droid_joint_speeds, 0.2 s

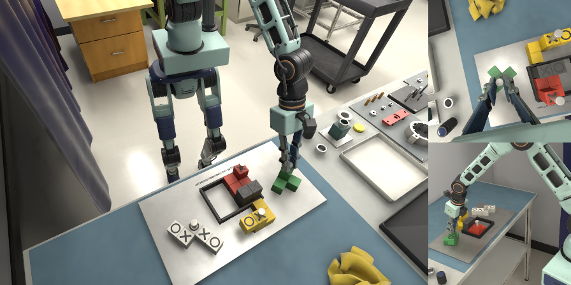R joints -6 37 10 98 -16 26 16, 628 134 970, 34 6 -94, 17 -99 0, 17. Torso joints 410. Camera 929 -238 1546, -59 26 -77, 35 94 4

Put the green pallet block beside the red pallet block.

[0.03, -0.22, 0.04, -0.02, 0.06, 0.21, -0.02, 0.99, 0.000]
